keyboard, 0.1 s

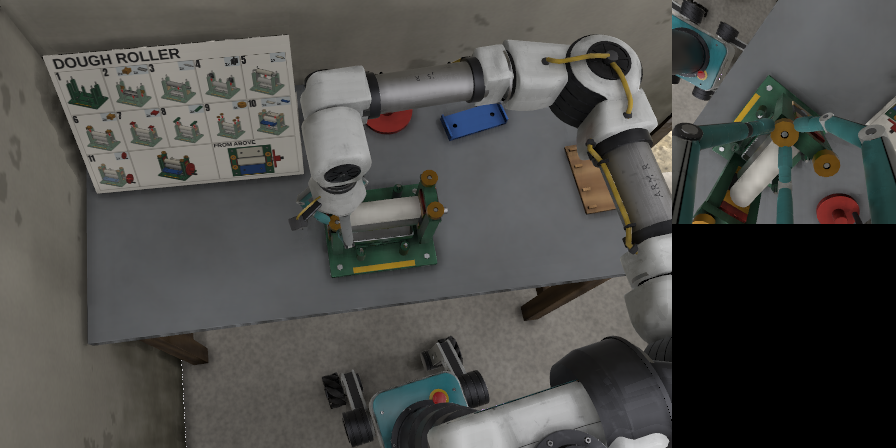R 0 1003 336, 0 100 0, -28 0 96, 23, tips 0 -17 198, 16 9 199, -15 10 199. Base. Camera 1179, 0 95 31, 100 0 0

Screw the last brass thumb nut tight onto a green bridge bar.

> e13 x15 thumb 0 2 -1 index -3 -2 -2 middle 3 -2 -2
